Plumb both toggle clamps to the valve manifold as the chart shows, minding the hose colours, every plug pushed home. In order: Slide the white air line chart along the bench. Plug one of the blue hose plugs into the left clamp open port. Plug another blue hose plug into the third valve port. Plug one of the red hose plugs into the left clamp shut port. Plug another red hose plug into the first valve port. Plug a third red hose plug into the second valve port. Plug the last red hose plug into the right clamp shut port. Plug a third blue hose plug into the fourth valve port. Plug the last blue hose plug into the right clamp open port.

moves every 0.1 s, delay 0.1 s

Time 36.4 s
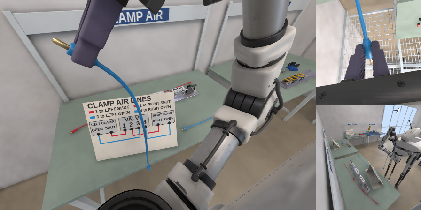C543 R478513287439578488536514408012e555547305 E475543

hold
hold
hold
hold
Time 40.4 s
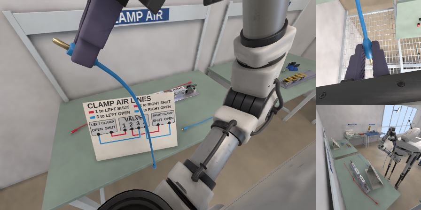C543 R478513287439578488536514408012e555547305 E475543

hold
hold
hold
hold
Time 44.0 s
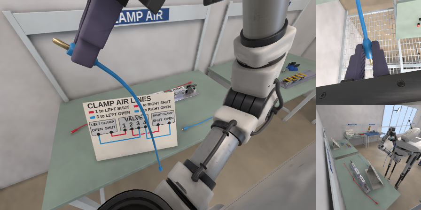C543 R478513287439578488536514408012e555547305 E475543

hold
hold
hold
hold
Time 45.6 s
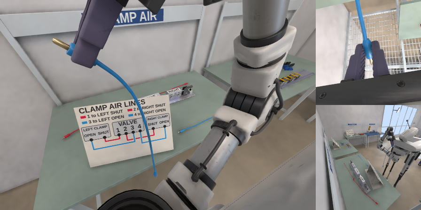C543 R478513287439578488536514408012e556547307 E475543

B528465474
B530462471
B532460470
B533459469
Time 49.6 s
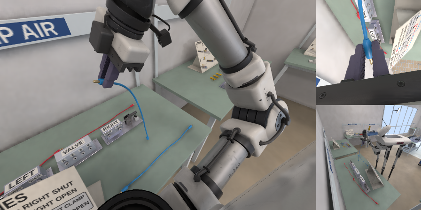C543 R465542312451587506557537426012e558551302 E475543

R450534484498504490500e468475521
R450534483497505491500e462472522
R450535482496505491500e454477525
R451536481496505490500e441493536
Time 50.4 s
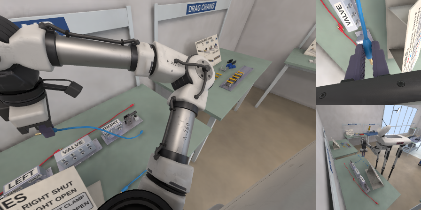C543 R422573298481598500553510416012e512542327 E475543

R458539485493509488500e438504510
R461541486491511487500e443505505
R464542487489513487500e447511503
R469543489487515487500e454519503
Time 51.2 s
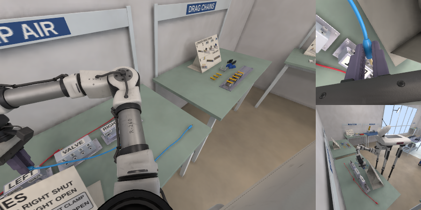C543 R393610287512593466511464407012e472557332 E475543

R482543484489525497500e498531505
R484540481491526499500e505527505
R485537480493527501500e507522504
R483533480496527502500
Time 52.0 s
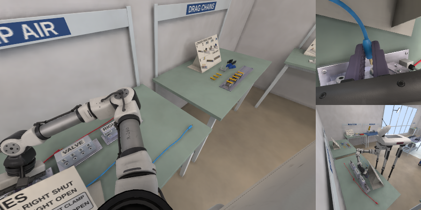C543 R377640272479584450447447433012e471571333 E475543

R490506493500512501500
R495503497
R499500499500502500500
R500500500500501500500
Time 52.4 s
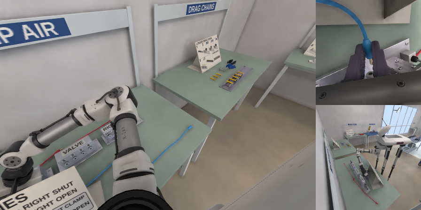C543 R374643269471584454438447442012e469570333 E475543

R500500500
hold
hold
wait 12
R499501506
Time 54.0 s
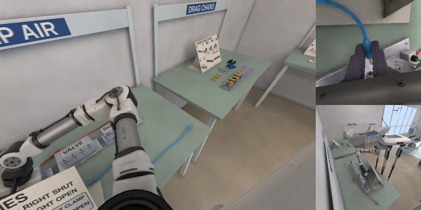C543 R374643269471584454438447442012e470570333 E475543

R499501510
R498501509
R496500506
R495500505
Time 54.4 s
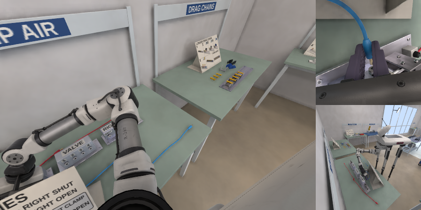C543 R373644273471584454438447442012e470571333 E475543

R494500506
R494500507
R493500508
R492500509e497498499
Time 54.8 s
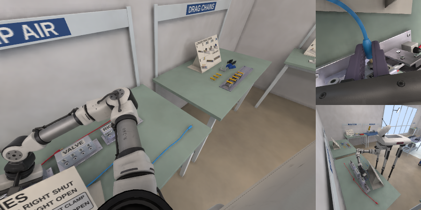C543 R370644275472584453438447442012e469573333 E475543

R492500508
R492500508
R494500506
R499500501
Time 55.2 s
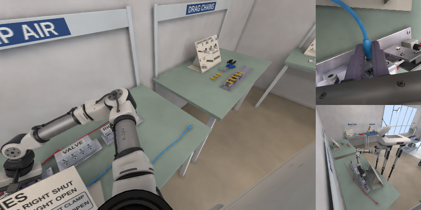C543 R369643276473584453438447442012e468573333 E475543

R502500497
R503500496
hold
hold
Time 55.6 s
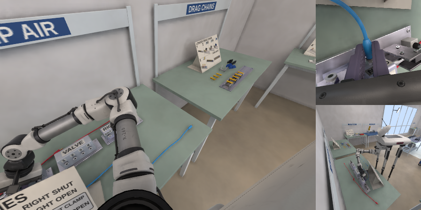C543 R370643275470584454438447442012e469571333 E475543

R503500497499499499516
hold
hold
hold
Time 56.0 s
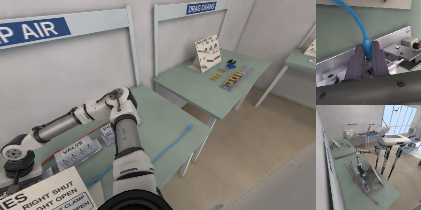C543 R370643276471584454438447442012e469572333 E475543

hold
R500500499500500500500
hold
R500500500
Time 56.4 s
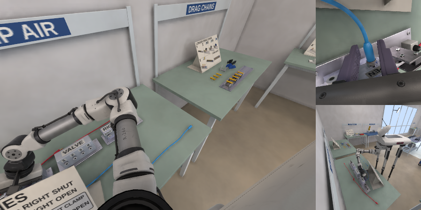C543 R370643275471584454438447442028e469572333 E475543

hold
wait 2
R502491505
R506482511
R512477520502504499500e519482503
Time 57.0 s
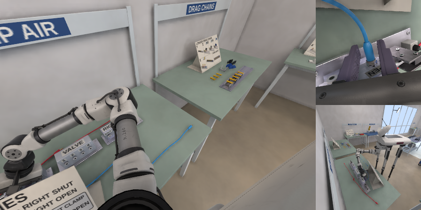C543 R372640277471584454438447442028e472570333 E475543

R516476527503509498500e525474502
R520480535504515496500e530467501
R524486541506521495500e532463497
R528491540507524494500e532463494
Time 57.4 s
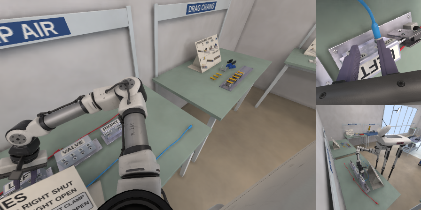C543 R380631292467588467424454454028e484557333 E475543

R533495536506524493500e533476495
R536495533505524492500e535487497
R540497530504524491500e537499499
R544499527504525491500e538503498
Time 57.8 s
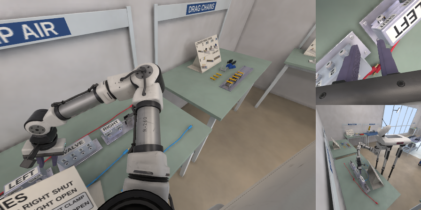C543 R396629306469594486408466482028e500550332 E475543

R547501525503525491500e538504496
R548501523502525491500e537500493
R550501521501524491500e537503492
R552503519500524490500e536500490
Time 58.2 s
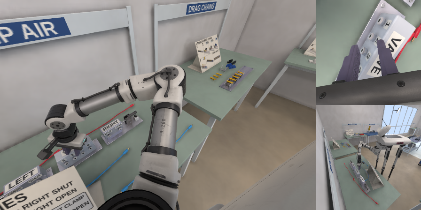C543 R417629317479598499404479518028e517551329 E475543

R553505516499524490500e533492486
R553508511499524491500e534499486
R552510507498522492500e536509487
R548510504498519493500e532506486
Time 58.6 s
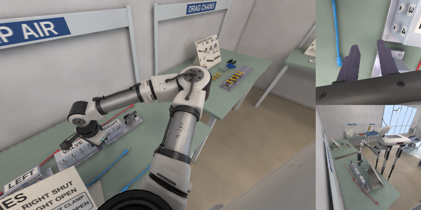C543 R438631321490599503413490548028e533551323 E475543

R542510501498517493500e526499485
R533509499498513495500e519498488
R523506500498508497500e514498491
R512503500499504498500
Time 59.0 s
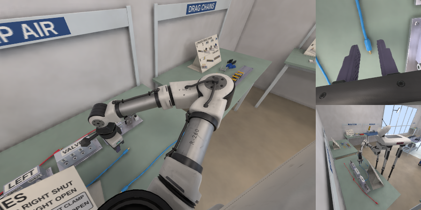C543 R455636322499600501425499566028e543552317 E475543

hold
hold
hold
R501507503500499500500
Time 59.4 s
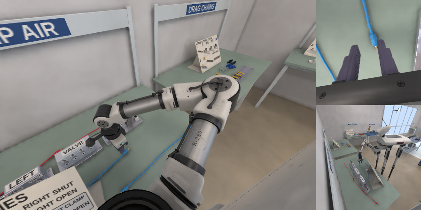C543 R456636322500600500427500568028e543551317 E475543

R503516506500498500500
R503523508500496500500
R504528510500496500500
R504529509500497500500
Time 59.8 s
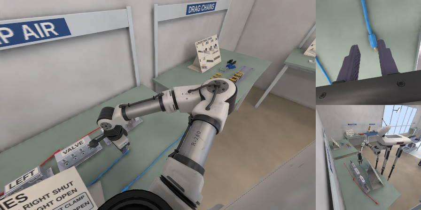C543 R458644324500600500424500565028e543557319 E475543

R503528507500497500500e498514504
R502522504e497510504
R501515502e498508503
R500508501
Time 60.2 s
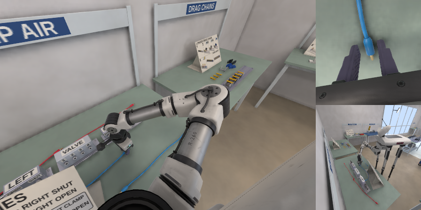C543 R459655327500600500422500562028e542563320 E475543

hold
hold
R500500500500500500472
hold
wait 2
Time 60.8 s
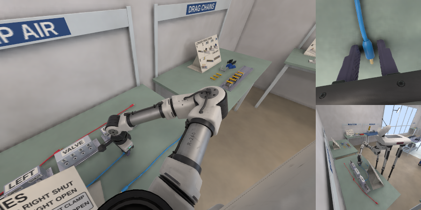C543 R459656327500600500422500562028e542563321 E475543

hold
hold
hold
hold
R500490500
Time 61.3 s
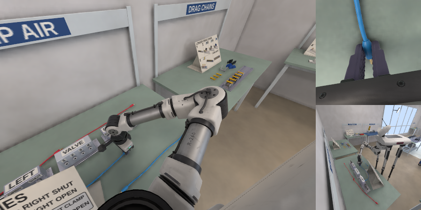C543 R459656327500600500422500562012e542563321 E475543

R499478500
R497466498500497500500
R494461496500492500500e499477494
R485469493500485500500e491482501
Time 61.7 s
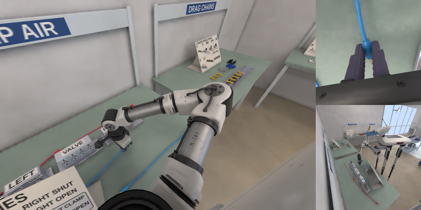C543 R457643326500600501419500558012e543555318 E475543

R477481491500478500500e482492509
R473491490499474500500e477500514
R473497489499473500500e475504515
R474500489500474500500e475505514
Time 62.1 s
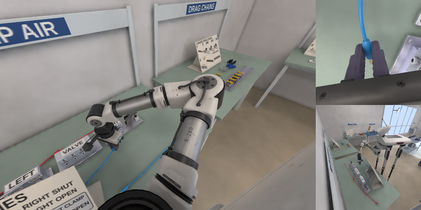C543 R445637322500600500402500520012e533554323 E475543

R474500490500474500500e475505513
R474499490500474501500e474505512
R473498489500474501500e473504511
R474499488500474500500e472504510
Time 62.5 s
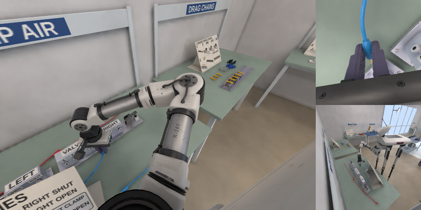C543 R435637318500600500401500485012e522556329 E475543

R475500487500473500500e472505509
R475498488500474500500e473504508
R475498489500474500500e473504507
R477504491500476500500e474507506
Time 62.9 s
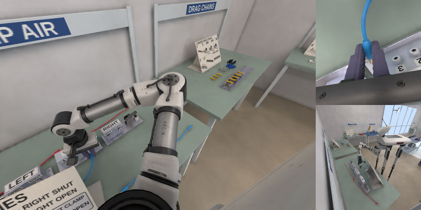C543 R424636313500600500415500447012e510558333 E475543

R479512494500480500500e476510506
R485517498500488501500
R492518501
R497511502500499500500
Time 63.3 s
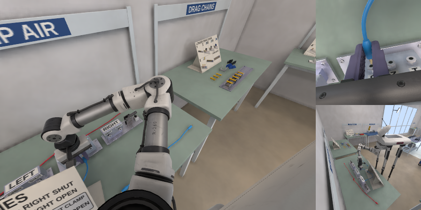C543 R417643311500600500427500432012e502563335 E475543

hold
R500500500
hold
R500500501
R501500504
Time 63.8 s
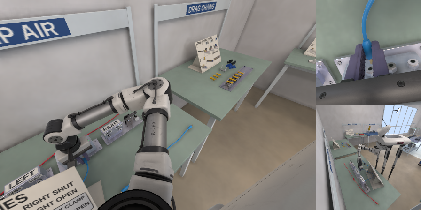C543 R417644312500600500427500431012e502564335 E475543

R501501506
R500501507
R497501506
R495500506
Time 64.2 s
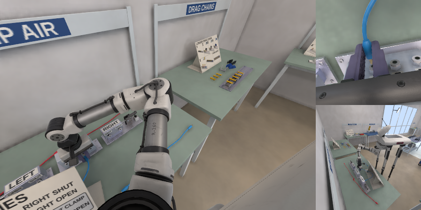C543 R417644315500600500427500432012e502564335 E475543

R495500506
R494500507
R493500509
R493501510
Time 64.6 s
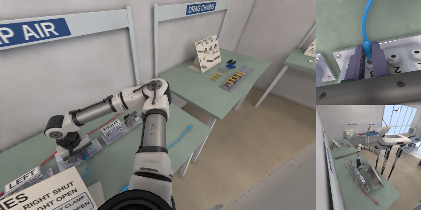C543 R414644317500600499427500431012e500565335 E475543

R492501510e495498500
R494501509
hold
R499501503
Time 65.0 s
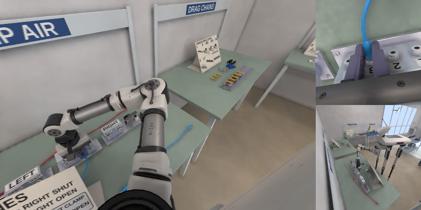C543 R413644318501600499427500431012e499564335 E475543

R502501500
R503501499
hold
hold
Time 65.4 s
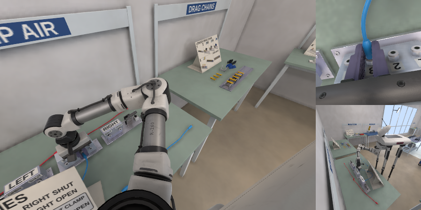C543 R414644317499600500427500431012e500564335 E475543

R503501499500500499516
hold
hold
hold
hold
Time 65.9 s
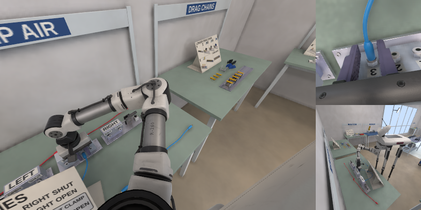C543 R414644317500600500427500431028e500564335 E475543

hold
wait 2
E508501
E532504
E565509
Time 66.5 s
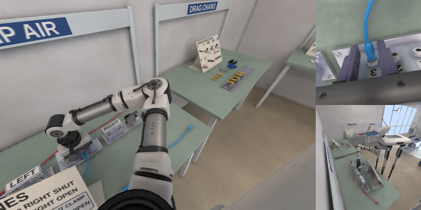C543 R421644323500600500423500437028e508564335 E479544

E596514
E615516
E616516
E600514
